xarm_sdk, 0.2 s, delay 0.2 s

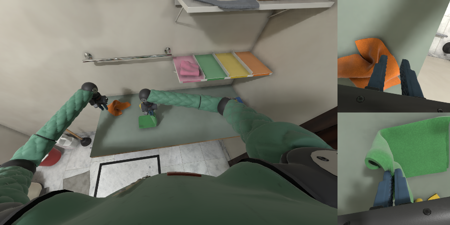R 655 50 867, 0 -6 -100, -4 100 -6, 5. L 749 415 883, 0 0 -100, 0 100 0, 22. Base. Head -9 54. Camera 137 -6 1602, 57 -9 -82, -15 -99 0
right.set_servo_cartesian([654.6, 49.7, 867.3, -176.6, -0.1, -177.9])
right.set_gripper_position(40)
left.set_servo_cartesian([749.2, 415.3, 883.3, 179.9, 0.2, 179.9])
left.set_gripper_position(173)
base.move(0.0, 0.0, 0.0)
head.move(-8.6, 54.4)

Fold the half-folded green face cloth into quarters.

right.set_servo_cartesian([654.7, 58.8, 866.9, -175.6, 0.1, -178.0])
right.set_gripper_position(1)
left.set_servo_cartesian([749.0, 414.6, 883.8, 179.9, 0.2, 179.9])
base.move(0.1, 0.1, 0.0)
head.move(-8.7, 54.3)
